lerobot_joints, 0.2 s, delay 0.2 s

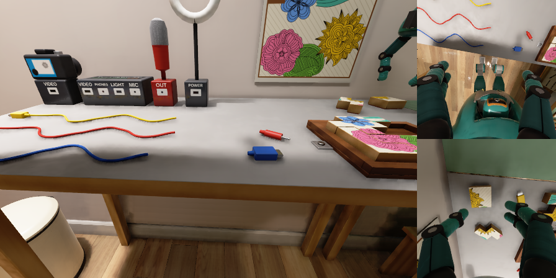R joints 97 79 -59 56 -90 95 0, 593 -513 860, 0 0 -100, -100 -1 0, 65, tips 0 -42 146, 12 40 147, -12 40 147. L joints 129 52 -57 115 -64 105 8, 368 49 1020, 0 0 -100, 0 -100 0, 126, tips 0 75 145, 12 -74 147, -12 -74 147. Torso joints 358. Base. Camera 183 -6 909, 89 -6 -45, -7 -100 0
{"right_j1.pos": 96.7, "right_j2.pos": 79.0, "right_j3.pos": -58.7, "right_j4.pos": 56.0, "right_j5.pos": -89.8, "right_j6.pos": 94.9, "right_j7.pos": 0.0, "right_grip.pos": 51, "right_thumb_x.pos": 0.0, "right_thumb_y.pos": -41.5, "right_thumb_z.pos": 145.7, "right_index_x.pos": 11.5, "right_index_y.pos": 40.0, "right_index_z.pos": 146.6, "right_middle_x.pos": -11.5, "right_middle_y.pos": 40.2, "right_middle_z.pos": 146.8, "left_j1.pos": 129.2, "left_j2.pos": 52.0, "left_j3.pos": -56.8, "left_j4.pos": 115.2, "left_j5.pos": -63.8, "left_j6.pos": 105.2, "left_j7.pos": 8.4, "left_grip.pos": 100, "left_thumb_x.pos": 0.0, "left_thumb_y.pos": 75.1, "left_thumb_z.pos": 145.4, "left_index_x.pos": 11.5, "left_index_y.pos": -74.1, "left_index_z.pos": 146.5, "left_middle_x.pos": -11.5, "left_middle_y.pos": -74.1, "left_middle_z.pos": 146.5, "t1.pos": 357.9, "forward.pos": 0.0, "left.pos": 0.0, "turn_left.pos": 0.0}

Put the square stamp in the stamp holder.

{"right_j1.pos": 95.5, "right_j2.pos": 76.3, "right_j3.pos": -59.3, "right_j4.pos": 50.4, "right_j5.pos": -90.8, "right_j6.pos": 92.3, "right_j7.pos": -2.9, "right_grip.pos": 51, "right_thumb_x.pos": 0.0, "right_thumb_y.pos": -41.8, "right_thumb_z.pos": 145.7, "right_index_x.pos": 11.5, "right_index_y.pos": 40.4, "right_index_z.pos": 146.6, "right_middle_x.pos": -11.5, "right_middle_y.pos": 40.6, "right_middle_z.pos": 146.8, "left_j1.pos": 129.2, "left_j2.pos": 52.0, "left_j3.pos": -56.8, "left_j4.pos": 115.2, "left_j5.pos": -63.7, "left_j6.pos": 105.1, "left_j7.pos": 8.4, "left_grip.pos": 100, "left_thumb_x.pos": 0.0, "left_thumb_y.pos": 75.2, "left_thumb_z.pos": 145.4, "left_index_x.pos": 11.5, "left_index_y.pos": -74.1, "left_index_z.pos": 146.5, "left_middle_x.pos": -11.5, "left_middle_y.pos": -74.1, "left_middle_z.pos": 146.5, "t1.pos": 357.9, "forward.pos": 0.1, "left.pos": -0.1, "turn_left.pos": 0.0}
